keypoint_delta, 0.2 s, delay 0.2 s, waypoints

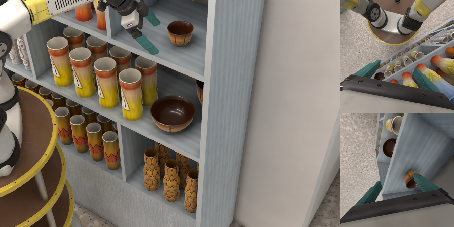R -51 959 1315, 51 84 18, 3 -22 97, 106. L -394 874 1436, 0 100 0, -20 0 98, 110. Camera 2254, 0 70 71, 100 0 0

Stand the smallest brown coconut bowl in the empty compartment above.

R472494446484500481525502476 L500500500500500500500500500
